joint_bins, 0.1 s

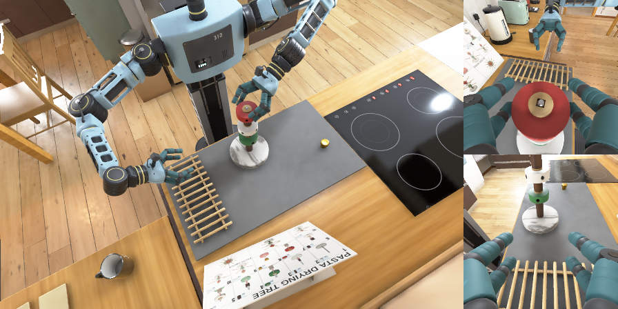R joints 71 73 -73 84 145 -86 3, 458 -280 220, -9 86 -50, 100 8 -4, 68, tips 19 -42 131, 19 42 131, -19 42 131, -19 -42 131. L joints -44 132 53 123 -25 20 -137, 428 -13 318, 19 -84 -50, -98 -22 0, 66, tips 19 41 131, 19 -41 131, -19 -42 131, -19 42 131. Torso joints 780. Base. Camera 886 -229 939, -46 14 -88, 44 89 -9

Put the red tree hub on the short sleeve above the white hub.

128 128 128 128 128 128 128 157 128 128 128 128 128 128 128 128 128 128 128 128 129 128 126 130 127 124 129 151 128 128 128 128 128 128 128 128 128 128 128 128 128 128 128 128
